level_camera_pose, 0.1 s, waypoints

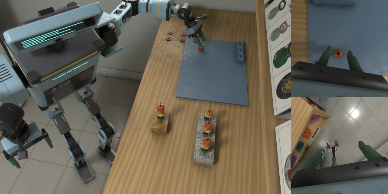R -421 812 453, 0 100 0, -78 0 -62, 110. L 287 991 1265, 51 82 -26, -46 0 -89, 48. Base. Camera 1055, -3 76 65, 100 4 0
R395703363500600500422500438110 L572748566551582474454500411048 B500500500

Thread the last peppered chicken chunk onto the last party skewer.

L572756566
